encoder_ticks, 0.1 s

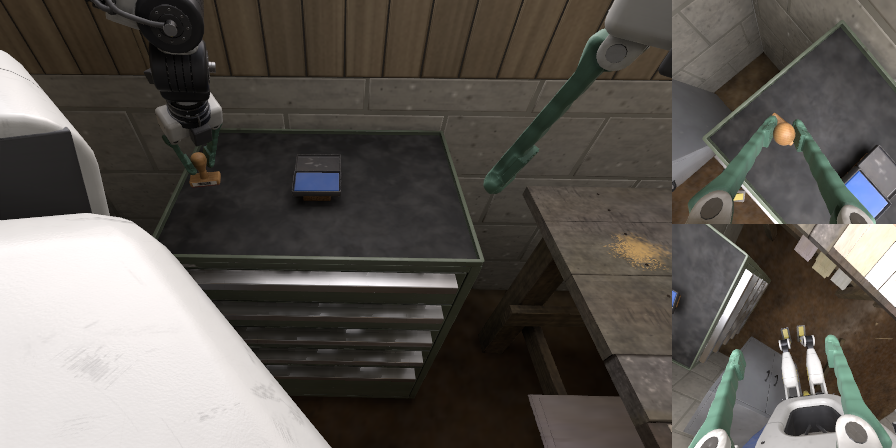R joints 168 -5 -99 90 -75 49 -172, 430 56 392, 0 0 -100, 0 -100 0, 124. L joints 13 113 -7 117 -69 -10 27, 383 681 120, 3 37 -93, 100 -9 0, 22. Torso joints 440. Camera 178 57 579, 47 49 -74, 72 -69 0
3964,1990,918,3070,1196,2611,87,124,2199,3335,1968,3382,1262,1934,2350,22,440

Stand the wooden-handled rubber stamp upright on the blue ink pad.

3964,1990,918,3070,1196,2611,86,124,2193,3335,1973,3380,1263,1934,2351,15,440
